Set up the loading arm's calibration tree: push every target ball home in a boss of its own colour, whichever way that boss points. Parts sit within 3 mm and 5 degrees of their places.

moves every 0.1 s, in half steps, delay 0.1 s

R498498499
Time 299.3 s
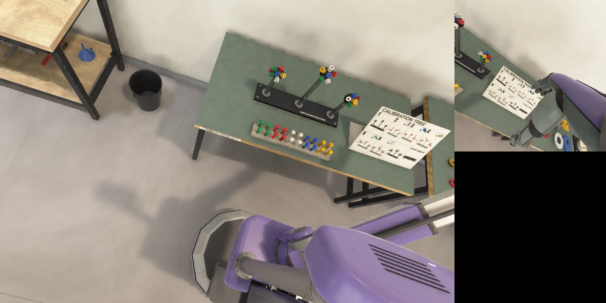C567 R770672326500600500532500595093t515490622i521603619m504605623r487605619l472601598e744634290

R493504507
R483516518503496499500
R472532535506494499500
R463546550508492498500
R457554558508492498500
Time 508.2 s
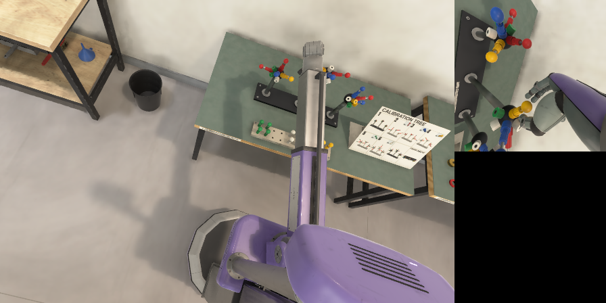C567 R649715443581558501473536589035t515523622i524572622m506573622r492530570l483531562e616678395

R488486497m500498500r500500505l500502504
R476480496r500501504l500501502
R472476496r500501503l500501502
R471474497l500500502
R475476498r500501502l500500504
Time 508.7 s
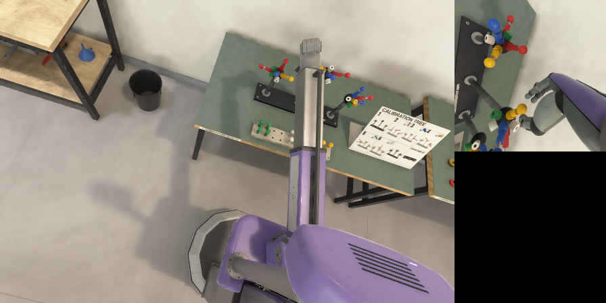C567 R644712443582558501473536589033t515523622i524572623m506572622r492531577l482533567e613675395

R483484496
Rl500500501
Rl500500501
hold
hold
R497500491503500502500
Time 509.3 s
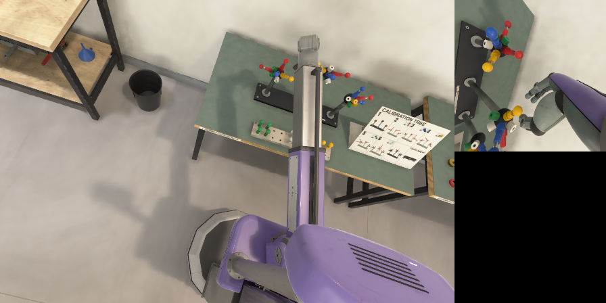C567 R641710443581558501473536589033t515523622i524572623m506572622r492532579l482532571e609673395

R491506485508502506500
R486514474513504509500
R485522464516506513500
R489532452520508518500
R495542442521508523500
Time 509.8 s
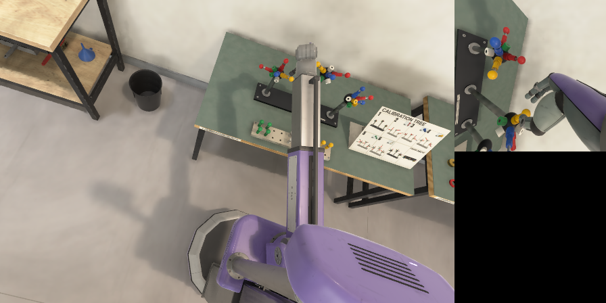C567 R638714438577563504474525593033t515523622i524572623m506572622r492532579l482532571e608676388

R511552433518508527500
R527558429513508530500
R544558433509506530500
R553554437504504527500
R563552441500502526500
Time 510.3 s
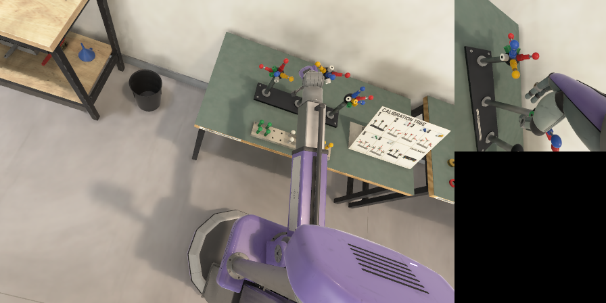C567 R643729422560579509476507597033t515523622i524572623m506572622r492532579l482532571e618687368

R571550444498500525500
R573548447496498524500
R573550447495500526500
R573550447496500524500
R573552447495500523500
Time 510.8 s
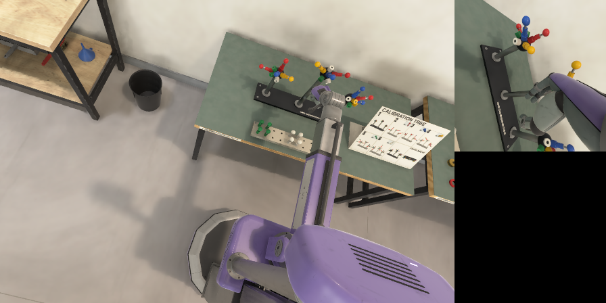C567 R660743408541591507475503597033t515523622i524572623m506572622r492532579l482532571e640696355

R573552447495500523500
R573550447495500523500
R572550445496498524500
R572550445496498524500
R571552446495500523500
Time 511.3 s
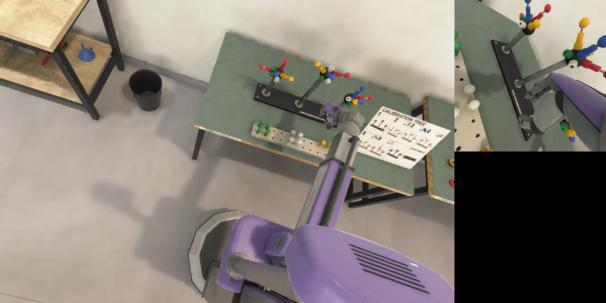C567 R678757394521598504473502596033t515523622i524572623m506572622r492532579l482532571e663706345

R572552449495500523500
R565552452496500521500
R559554455496500517500
R541558463497500512500
R526562472496500509500
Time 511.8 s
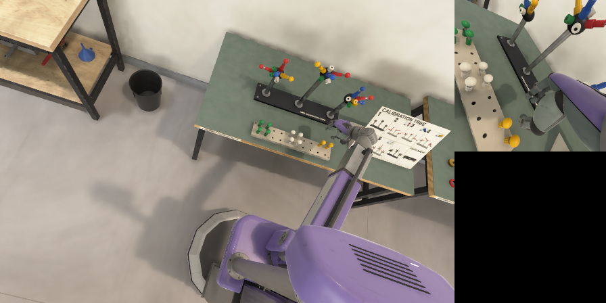C567 R694771382504600501473500596033t515523622i524572623m506572622r492532579l482532571e686718337

R510562481
R502558489
R499550494500500500500
R499540497
R499532497
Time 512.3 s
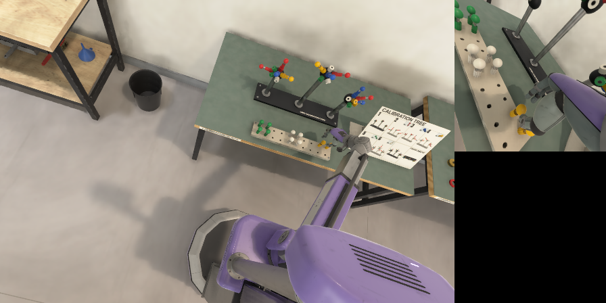C567 R696787379500600500473500596033t515523622i524572623m506572622r492532579l482532571e691731334

R498524499
R500514500
hold
hold
hold
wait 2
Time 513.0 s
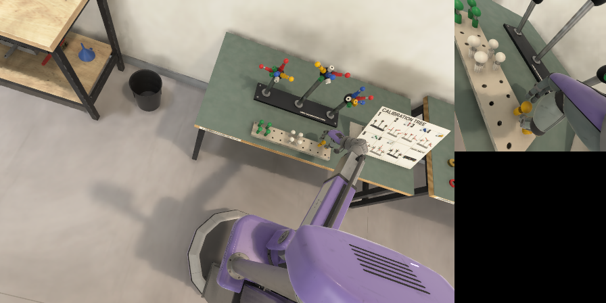C567 R696791379500600500473500596033t515523622i524572623m506572622r492532579l482532571e691736334

R497498501
hold
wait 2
R502500497t500503501i500495500m500498501
Rt500504501i500494500m500496501
Rt500505500i500493500m500496500
